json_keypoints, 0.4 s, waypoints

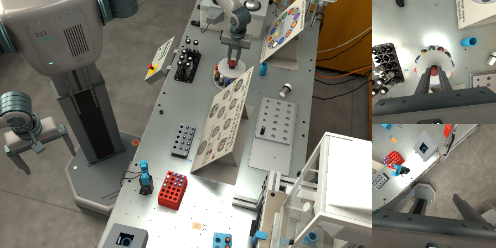R 494 -170 1304, 0 0 -100, 0 -100 0, 128. L 169 691 1018, -2 -1 -100, 67 74 -2, 24. Base. Camera 1128 -26 2254, -50 24 -83, 44 90 0
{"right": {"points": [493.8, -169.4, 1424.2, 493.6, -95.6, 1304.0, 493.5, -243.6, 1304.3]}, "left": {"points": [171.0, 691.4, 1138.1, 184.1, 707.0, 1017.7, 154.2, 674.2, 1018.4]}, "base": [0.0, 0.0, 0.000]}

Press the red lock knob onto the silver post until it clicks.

{"right": {"points": [493.5, -169.7, 1424.2, 493.5, -95.8, 1304.2, 493.4, -243.8, 1304.2]}, "left": {"points": [171.3, 692.0, 1140.6, 177.3, 699.1, 1020.6, 163.7, 684.2, 1020.7]}}
